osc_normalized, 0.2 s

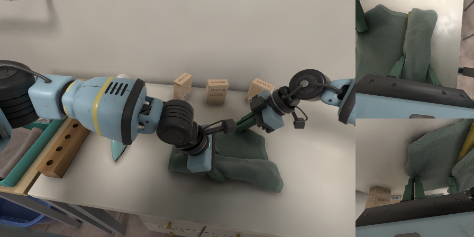R 566 -128 857, 0 56 -83, -100 0 0, 5. L 426 -68 843, 2 -56 -83, -100 0 -2, 49. Base. Head 9 49. Camera 201 12 1281, 65 10 -75, 15 -99 0

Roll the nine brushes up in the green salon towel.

[0.003, 0.002, -0.001, 0.000, 0.000, 0.000, 0.88, 0.000, 0.000, 0.000, 0.000, 0.000, 0.000, 0.11, 0.000, 0.000, 0.000, 0.000, 0.000]
